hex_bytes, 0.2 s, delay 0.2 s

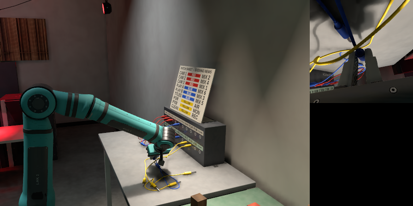R -13 543 1222, -27 70 66, -93 -1 -36, 13. Camera 604, 0 20 98, 100 1 0

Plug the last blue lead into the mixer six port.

6D6763881A0586EA49FFF
